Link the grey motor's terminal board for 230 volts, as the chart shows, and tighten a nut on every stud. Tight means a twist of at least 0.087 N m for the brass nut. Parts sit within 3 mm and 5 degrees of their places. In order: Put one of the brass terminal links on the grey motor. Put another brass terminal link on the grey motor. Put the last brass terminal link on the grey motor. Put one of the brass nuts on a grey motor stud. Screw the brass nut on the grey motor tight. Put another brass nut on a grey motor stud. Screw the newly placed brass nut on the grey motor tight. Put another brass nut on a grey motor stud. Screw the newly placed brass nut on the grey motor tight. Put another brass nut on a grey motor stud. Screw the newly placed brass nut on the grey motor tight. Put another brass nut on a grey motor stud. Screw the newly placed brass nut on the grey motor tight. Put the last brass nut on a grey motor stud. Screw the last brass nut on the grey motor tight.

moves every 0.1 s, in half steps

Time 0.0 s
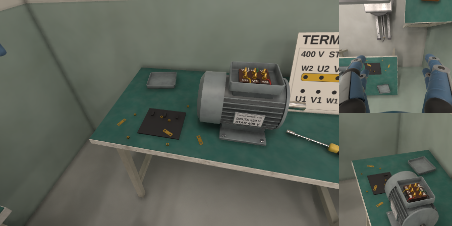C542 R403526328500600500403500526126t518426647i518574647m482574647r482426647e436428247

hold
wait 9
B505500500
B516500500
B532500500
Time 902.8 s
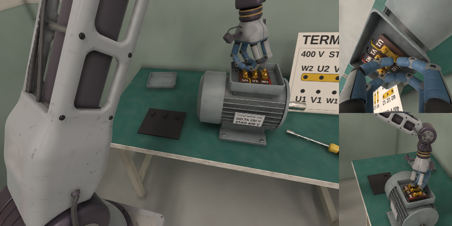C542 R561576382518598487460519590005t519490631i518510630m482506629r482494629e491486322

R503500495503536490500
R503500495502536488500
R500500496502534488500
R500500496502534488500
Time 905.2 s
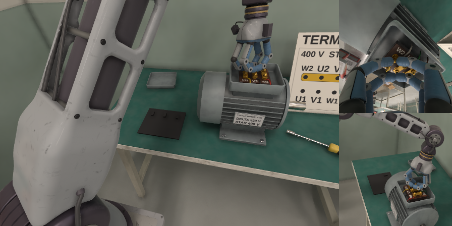C542 R558575376503596471591510541005t519489631i518510631m482506629r482494629e496490326

hold
R500500500
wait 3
Rt500503498i500497498m500498499r500502499
Rt500501500i500499500m500499500r500501500
Rt500499500i500501500m500501500r500499500
hold
Rt500498500i500502500m500501500r500499500
Rt500497500i500503500m500504500r500496500
Ri500503500m500505501r500494501
Rm500505501
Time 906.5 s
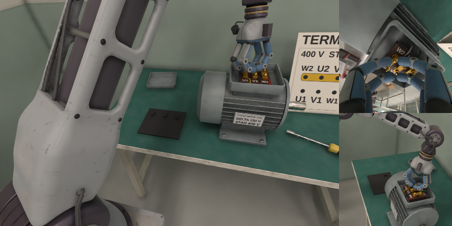C542 R558575376503596471591510541010t519486631i518513631m482510630r482490630e496490326

hold
hold
R500500500500498500500
R502496501500492500500
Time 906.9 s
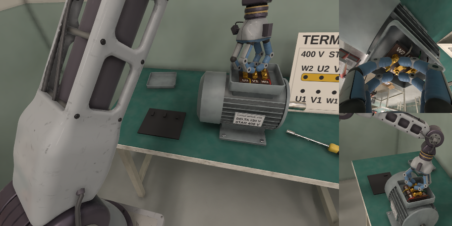C542 R559575376503596471590510543012t519486631i518514631m482513630r482487631e496490326

R504494502499480502500
R506496506494456508500
R508500506492434511500
R506500510491418509500
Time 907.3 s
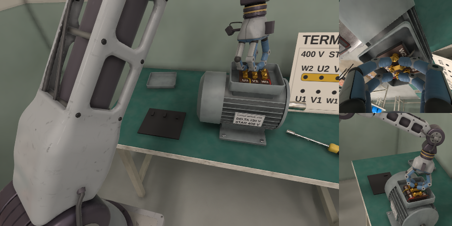C542 R560575377509595470568517572012t519486631i518514631m482513630r482487631e495491327

R505498512494408506500
R504500514498404504500
R503500511502404505500
R500502513500406516500
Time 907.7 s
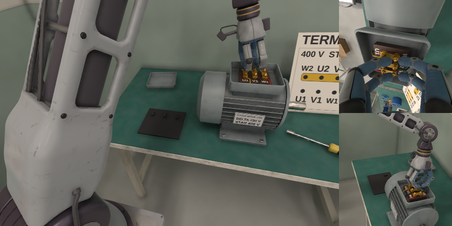C542 R561575380523595480504519598012t519486631i518514631m482513630r482487631e490486323

R498504512497408523500
R496504512496406520500
R492502511497406514500
R490502510497404505500
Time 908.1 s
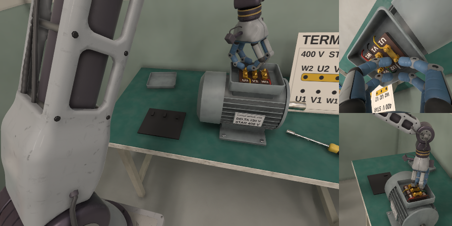C542 R560576383520598492438519576012t519486631i518514631m482513630r482487631e490484320

R488500509499404502500
R487498507500404500500
R486500504502402501500
R486500501501402503500
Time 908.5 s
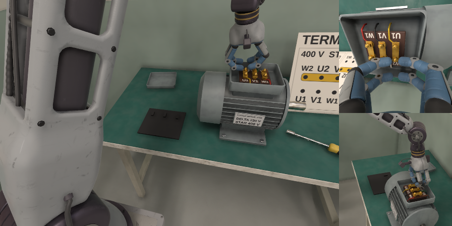C542 R557575385519598507403518516012t519486631i518514631m482513630r482487631e486480315

R488500501501408507500
R489498499500418513500
R494500499498436517500
R496506498496460512500
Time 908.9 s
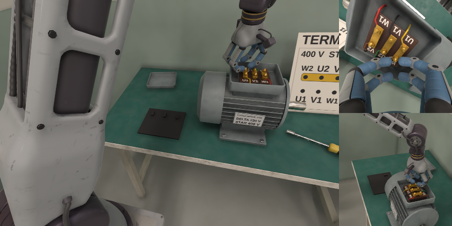C542 R555576385504599513407509463012t519486631i518514631m482513630r482487631e489480313

R498508499498480504500
R498504499500492500500
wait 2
Rt500504500i500497500m500498500r500503500
R501500498t500506500i500495500m500495500r500505500
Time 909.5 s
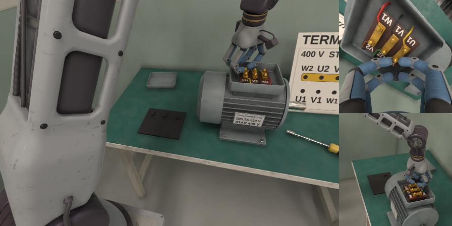C542 R554576385503599513410508458011t519487631i518513631m482513630r482487631e490481314

Ri500495500r500505500
Rt500502500i500498500m500495500r500505500
Rt500499499i500500499m500495500r500505500
Rt500501499i500497498m500499499r500502499
